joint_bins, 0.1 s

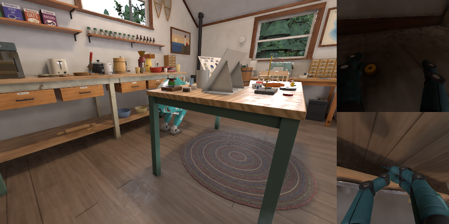R joints 91 9 -59 69 -113 62 27, 431 244 247, -27 56 -78, -82 -56 -12, 0, tips 0 -3 144, 12 3 145, -12 2 146. L joints 47 7 80 35 3 37 87, 279 630 40, 31 90 -29, 94 -34 -5, 126, tips 0 75 146, 12 -74 147, -12 -74 147. Torso joints 7. Base. Camera -1516 -1336 936, 71 64 -29, 67 -74 -2

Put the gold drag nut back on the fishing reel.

128 128 128 128 128 128 128 0 128 128 128 128 128 128 128 128 128 129 127 128 131 128 125 126 255 128 128 128 128 128 128 128 128 128 128 128 128 128
